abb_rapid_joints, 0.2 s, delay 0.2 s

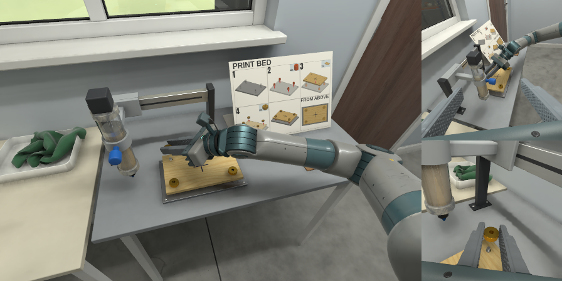R joints 53 40 -67 125 -146 47 36, 611 0 103, 56 69 -46, 77 -64 -1, 27. L joints 23 66 30 130 -55 83 -10, 402 311 391, 37 -82 -44, -91 -41 0, 110. Torso joints 605. Base. Head -14 44. Camera 134 -19 574, 70 -17 -70, -24 -97 0
T_ROB_R: MoveAbsJ [53.1,40.0,-67.3,124.8,-146.1,47.4,35.5], vmax, fine, tool0;
T_ROB_R: g_MoveTo 26.8;
T_ROB_L: MoveAbsJ [23.0,65.9,29.7,129.5,-54.7,82.7,-10.0], vmax, fine, tool0;
T_ROB_L: g_MoveTo 110.0;
Set_torso [604.9];
Set_base [0.0,0.0,0.0];
Set_head [-13.9,43.9];

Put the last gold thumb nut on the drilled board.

T_ROB_R: MoveAbsJ [51.4,40.5,-67.1,124.5,-148.0,44.7,34.9], vmax, fine, tool0;
T_ROB_R: g_MoveTo 17.1;
Set_base [0.0,-0.1,0.0];
